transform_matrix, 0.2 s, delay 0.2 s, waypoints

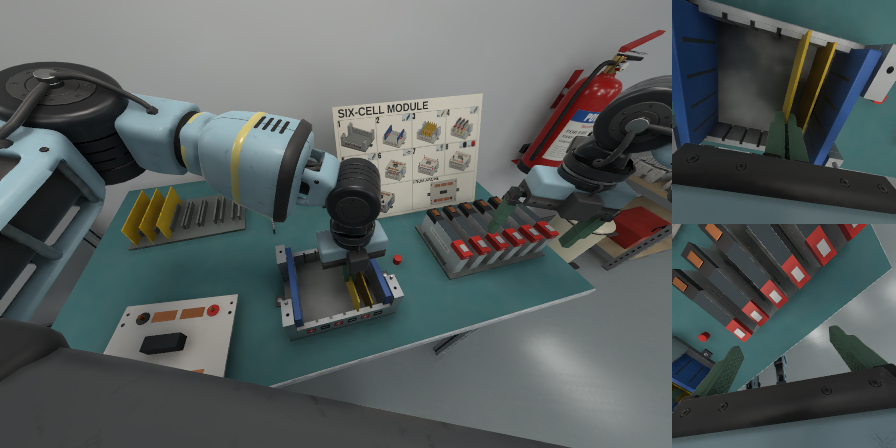R 501 -297 162, -1 0 -100, -12 -99 0, 110. L 415 23 75, -2 -1 -100, 40 -92 0, 2. Base. Head 9 48. Camera 185 12 476, 66 11 -74, 16 -99 0
right matrix: 0.993 -0.119 -0.006 0.501 -0.119 -0.993 -0.004 -0.297 -0.005 0.004 -1.000 0.162; gripper: 0.110
left matrix: 0.916 0.401 -0.018 0.415 0.401 -0.916 -0.006 0.023 -0.019 -0.001 -1.000 0.075; gripper: 0.002
base: 0.000 0.000 0.000
head: 0.158 0.832

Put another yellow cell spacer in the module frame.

left matrix: 0.917 0.400 -0.005 0.414 0.400 -0.917 0.001 0.023 -0.004 -0.003 -1.000 0.061; gripper: 0.015
